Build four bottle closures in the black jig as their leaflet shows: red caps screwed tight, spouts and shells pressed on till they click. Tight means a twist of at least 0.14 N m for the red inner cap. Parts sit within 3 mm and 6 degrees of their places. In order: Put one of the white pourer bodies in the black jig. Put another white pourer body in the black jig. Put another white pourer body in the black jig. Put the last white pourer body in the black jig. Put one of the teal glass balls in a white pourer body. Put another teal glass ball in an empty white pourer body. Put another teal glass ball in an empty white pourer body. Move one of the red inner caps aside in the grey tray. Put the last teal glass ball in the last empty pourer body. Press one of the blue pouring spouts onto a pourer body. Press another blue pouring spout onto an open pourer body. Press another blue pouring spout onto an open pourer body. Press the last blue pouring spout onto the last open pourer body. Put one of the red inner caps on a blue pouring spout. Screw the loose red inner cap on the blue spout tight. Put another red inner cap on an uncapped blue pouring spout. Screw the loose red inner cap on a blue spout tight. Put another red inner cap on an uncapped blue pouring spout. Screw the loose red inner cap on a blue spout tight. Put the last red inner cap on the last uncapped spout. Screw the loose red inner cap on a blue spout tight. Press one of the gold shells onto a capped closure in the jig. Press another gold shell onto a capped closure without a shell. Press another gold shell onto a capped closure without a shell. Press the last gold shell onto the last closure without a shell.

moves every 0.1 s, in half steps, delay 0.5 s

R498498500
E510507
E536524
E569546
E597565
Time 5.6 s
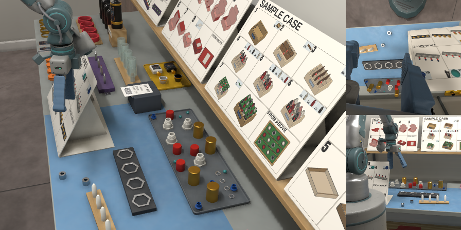C533 R429658519501600500504500600090e357531508

E607572
E596565
E566545
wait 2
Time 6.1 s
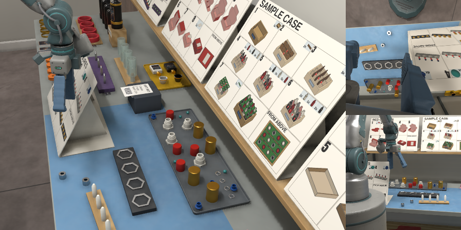C533 R429658519501600500504500600090e357531508

hold
hold
hold
hold
R506488502
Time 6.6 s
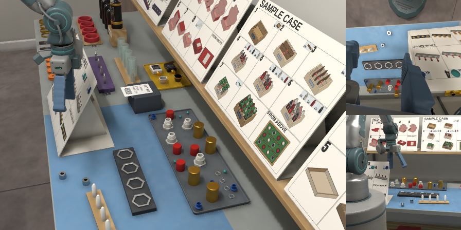C533 R429658519501600500504500600090e357531508

R518478505
R530466509
R539460512
R539458512
R534462511
R526470507
R518480505
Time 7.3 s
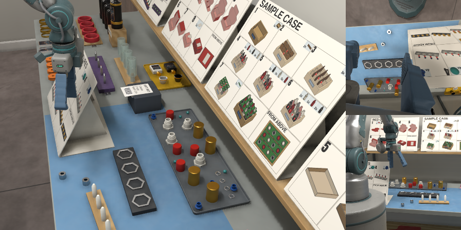C533 R431656520501600500504500600090e357531508

hold
R500496500
hold
hold
hold
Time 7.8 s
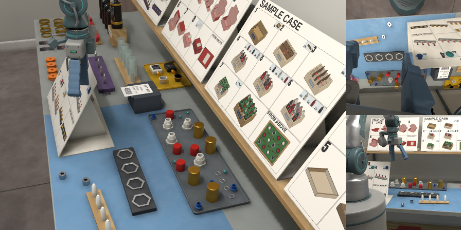C533 R440647523501600500504500600090e360533509

hold
R496496498
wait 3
B501500500
B509502500
B523504500
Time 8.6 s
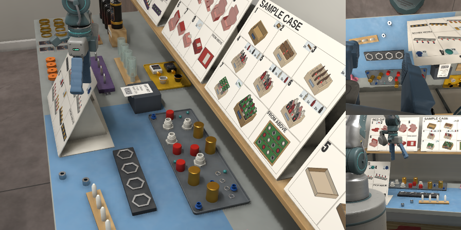C533 R441646523501600500504500600090e360533510

B538507500
B548508500
B551509500
B547508500
B537507500
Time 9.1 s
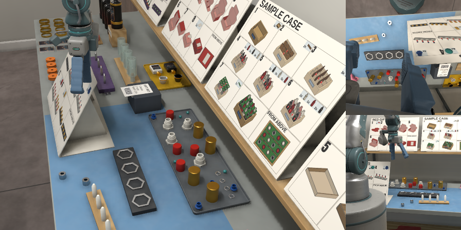C533 R443645523501600500504500600090e361533510

B522504500
R492494498
hold
hold
hold
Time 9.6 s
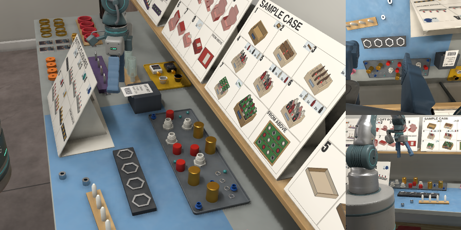C533 R468646526500600500504500600090e384533513

hold
hold
hold
R498498498
R498508498e506512500
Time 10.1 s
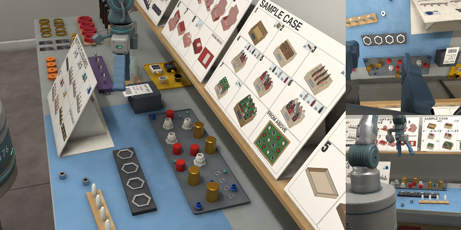C533 R470645527501600500504500600090e389532513

R498522500e504528500
R498538500e504542500
R498548500e508548502
R498550498e508548502
R498546498e506546500
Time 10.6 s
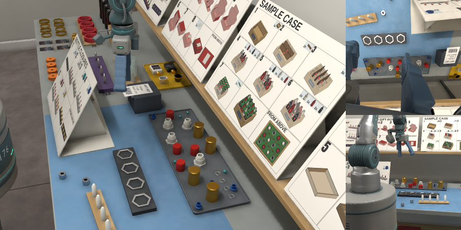C533 R471646527501600500504500600090e390533513

R496540498e504544500
R496538500e504544500
R498538500e504544500
R498532500e500542500
R498516498e498532498
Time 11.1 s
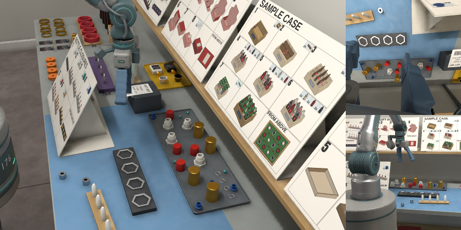C533 R471658527501600500504500600090e391542514

hold
hold
hold
hold
R504508510500494498460
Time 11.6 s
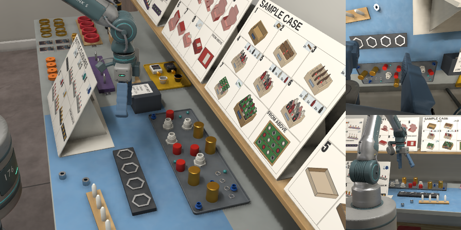C533 R471668527501600500504500600090e390553514

R513516522500486496460
R527526539500478494460
R536534552502470490469
R545546564503462488500
R548552574504456486500
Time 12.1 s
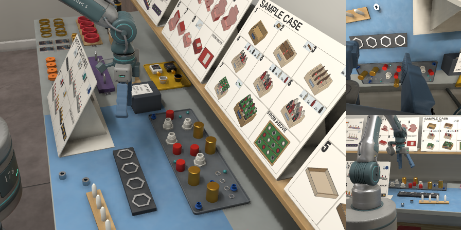C533 R471668527501600500504500600090e390555513

R552554579505454487500
R553554579506454485500
R554554579507454486500
R552554577509456486500
R550550574510458487500
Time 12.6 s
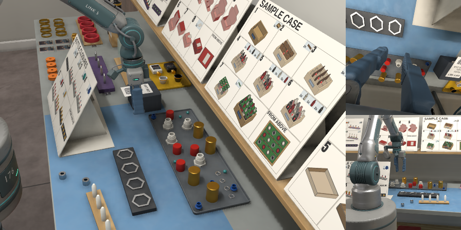C533 R480677540508600502478500597038e397560519

R544546566510460490500
R535542556509468492500
R526536543508476494500
R515528524506484494500
R508520512
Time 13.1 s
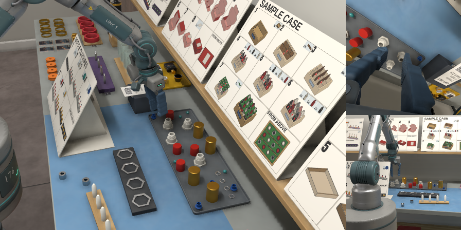C533 R494692561516598511441500581038e410572528

R503510503503496497500
R500502500502498499500
hold
hold
hold
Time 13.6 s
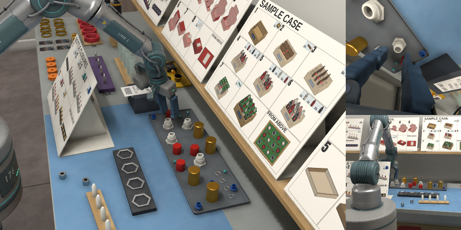C533 R502703572517596520424500565038e419583533

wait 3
R497508497
R497520497
R499532498
R500532497
R499528496
R499518496
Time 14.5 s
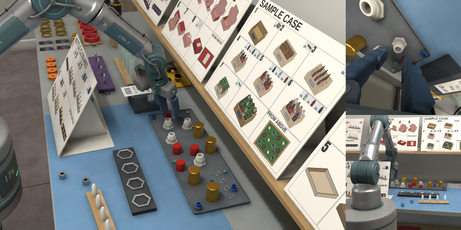C533 R503704573518596521423500564038e419584534

R499508498
R499502498
hold
R497496497500500500462
hold
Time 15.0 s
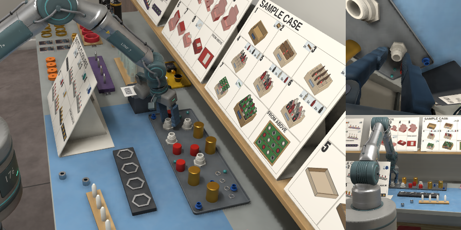C533 R503712573517596521423500564038e422588534

hold
hold
hold
hold
R499482498
R499468496
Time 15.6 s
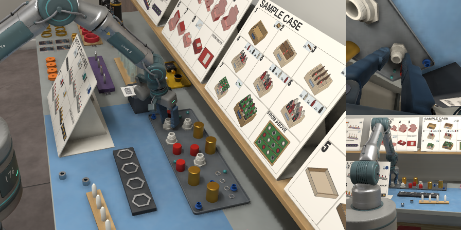C533 R503713572518596521423500564030e423589534

R500452484500496500500
R502448467500492500500
R506456438501486502500
R510472413501478502500
R513486396501474502500
R508492393500472500500
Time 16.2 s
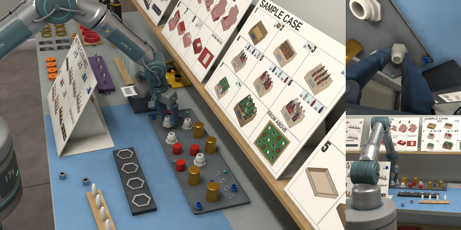C533 R503709572518596521423500564030e422587534

R494494394500470500500
R477494397500468500500
R450492406500464500500
R427492423500464500500
R406494448498466501500
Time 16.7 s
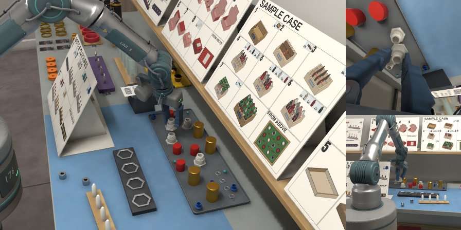C533 R506701552513596524413499549030e421583523

R396494470498468500500
R393494483498472500500
R396496489500474502500
R407502493500478502500
R426510494500482502500
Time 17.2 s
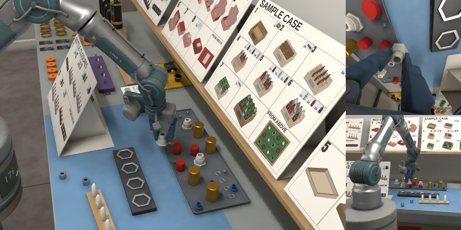C533 R494700529506596528402500521030e419578509

R452520496500488502500
R474526497
R490524499
R496516500
hold
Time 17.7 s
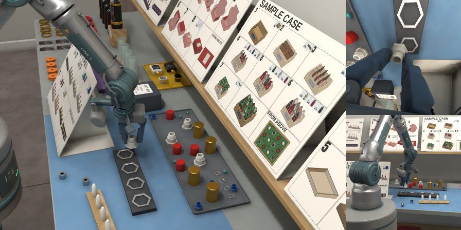C533 R469701524500596528400501497030e408567506

hold
hold
hold
hold
R500498502
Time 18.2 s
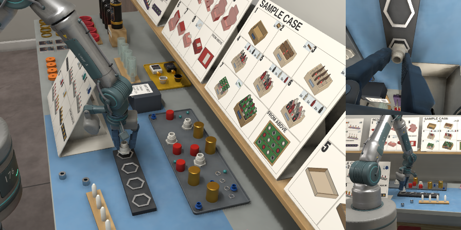C533 R464706524498596528400500494030e409568506

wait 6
R498502498500496500500
R498506496
R500510496500496500500
R498512498
R498514500
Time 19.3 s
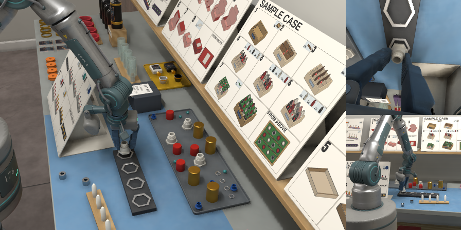C533 R465706524498596528400500494030e409568506

R498512500
R498506500
hold
hold
R498500500500500500514
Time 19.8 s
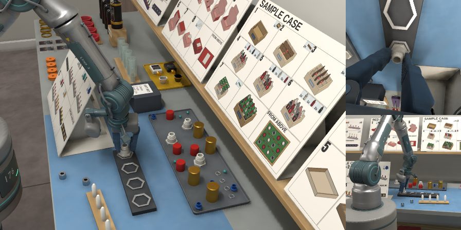C533 R465709524497596528400500491030e411569506

R498500500500500500508
hold
hold
hold
hold
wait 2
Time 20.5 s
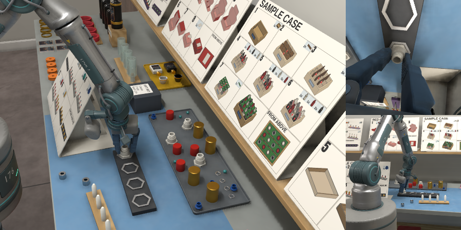C533 R465710524498596527400500491031e412570506

R496484500
R496470500
R498454500
R506448505
R525450516
R546460528
R567472540
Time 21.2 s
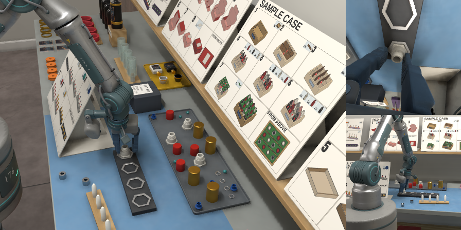C533 R465709524497596528400500491038e412570506

R580478549
R584488551
R584496551
R578506549
R571510542500500498500
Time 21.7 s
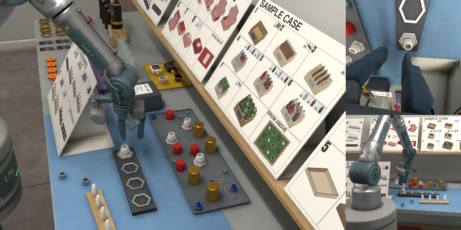C533 R471698528497596527400500491038e407566507

R555514535
R544514528
R530510519
R521506512
R510502505
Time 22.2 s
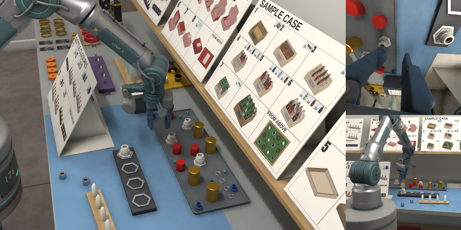C533 R493697541497596527400499491038e418577514

hold
hold
hold
hold
hold
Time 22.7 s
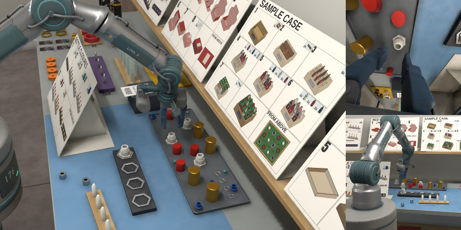C533 R503700547497596527400499491038e425586518

hold
hold
hold
R498496498
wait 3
R498512500
R498528500
R498544500
R500548498
R500542498
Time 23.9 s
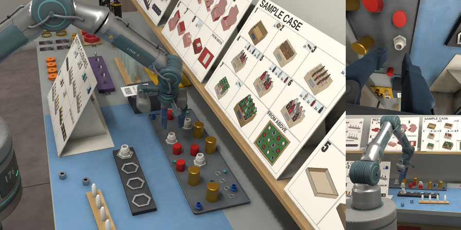C533 R503700547497596527400500491038e425586518

R500528498
R500512500
hold
hold
R498498498500500500462
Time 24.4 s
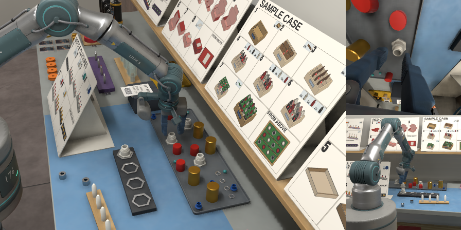C533 R503708547497596527400500491038e428591518

hold
hold
hold
hold
hold
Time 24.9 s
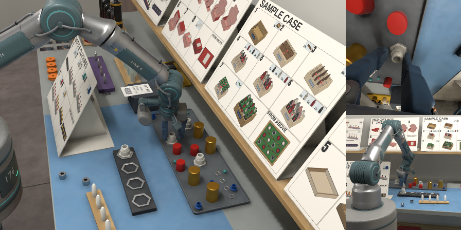C533 R503713547497596527400500491038e429593518

R498484500
R496468498
R491448491500502498500
R484440480500508500500
R469446461500518500500
R454460443500526500500
R442476429500532500500
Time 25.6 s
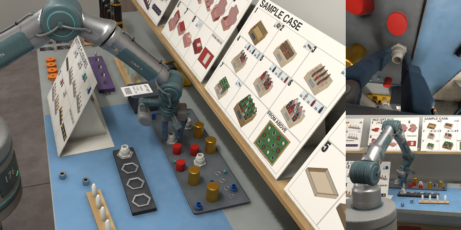C533 R504712547497596527400500491030e429593518

R436490422500536502500
R434500418500536502500
R434502419500536502500
R437502424498536500500
R441504428498534501500
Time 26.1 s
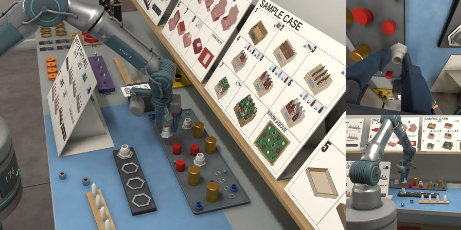C533 R498700540501596527400501503030e421580514

R450508440498528501500
R459516453498522501500
R474522471498514501500
R487526484
R494522494
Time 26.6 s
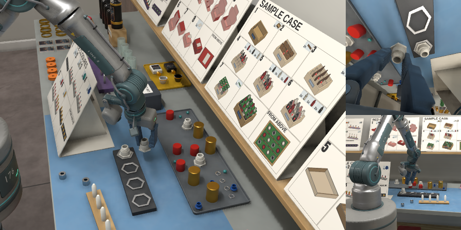C533 R481700519510596526406500535030e410568504

R497514499
R496506500500500500500
hold
R498498501
hold
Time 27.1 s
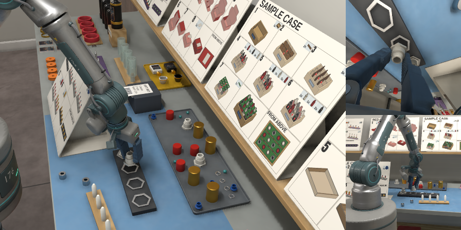C533 R473705508514596524414500551030e407566499

hold
hold
hold
hold
hold
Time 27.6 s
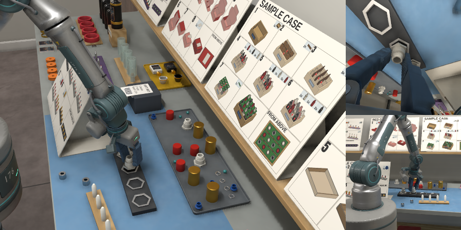C533 R472707508514596524414500551030e408567498

R498498501
hold
hold
R498496501
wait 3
R497506499
R497512499500502500500
R497516499
R497512499
R497508499
hold
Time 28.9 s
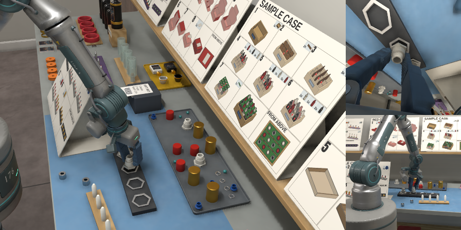C533 R473707508514596524414500551030e408567499

R498500501
hold
R498500501500500500515
R498500501500500500508
hold
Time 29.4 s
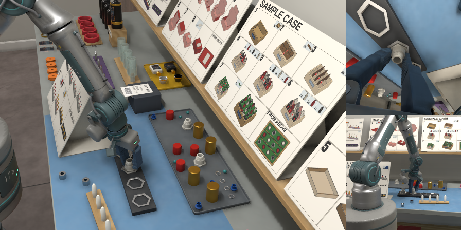C533 R472710508514596524414500552030e410569498

hold
hold
hold
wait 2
R497484502
R498470504
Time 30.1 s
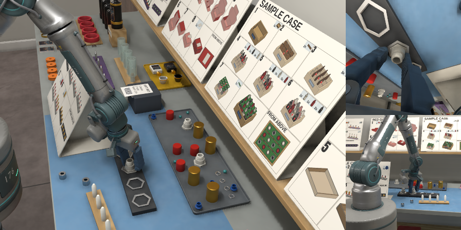C533 R472711508514596524414500552038e411569498

R509454511497506499500
R527448521495514503500
R548456539488526507500
R566470552485536510500
R576480561487542512500
R576484564491544511500
R573486569493546507500
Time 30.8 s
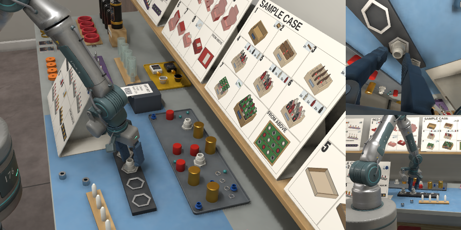C533 R473705509515596523415500553038e407567500

R568488578496546502500
R562490585502546494500
R555492588505548487500
R547494591507546477500
R539496594508544469500
